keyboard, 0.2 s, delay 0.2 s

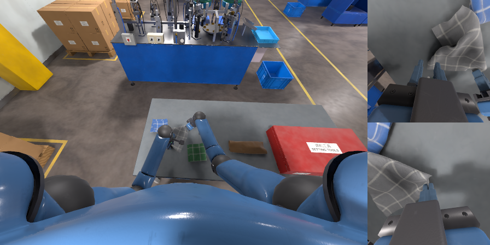R 38 845 473, -27 95 18, 70 7 71, 2. L -91 792 310, 2 100 5, 47 -6 88, 30. Base. Head 0 58. Camera 1682, 0 85 53, 100 0 0

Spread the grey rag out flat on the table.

R> x2 L> d20 f15 k1 q2
